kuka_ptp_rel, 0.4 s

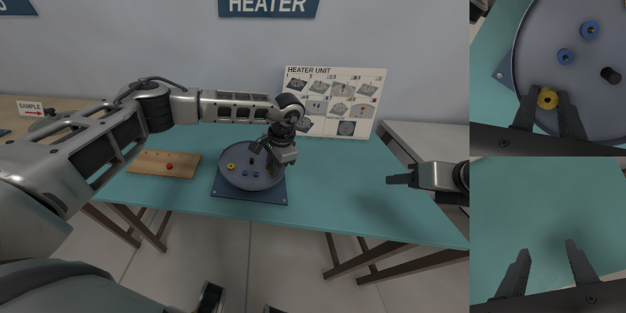R joints 57 77 -56 128 -120 71 48, 450 -299 955, 57 4 -82, 6 -100 0, 45. L joints 86 12 -94 80 -93 85 -166, 469 5 877, 0 0 -100, 81 58 0, 25. Torso joints 381. Base. Head 17 44. Camera 119 24 1258, 69 21 -70, 29 -96 0

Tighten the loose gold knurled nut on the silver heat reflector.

R: PTP_REL {A1 -0.01, A2 0.05, A3 0.00, A4 0.06, A5 -0.01, A6 -0.02, A7 0.03}
R: GRIP(45.8)
L: PTP_REL {A1 0.12, A2 0.07, A3 0.11, A4 0.37, A5 0.03, A6 0.17, A7 -0.28}
L: GRIP(39.7)
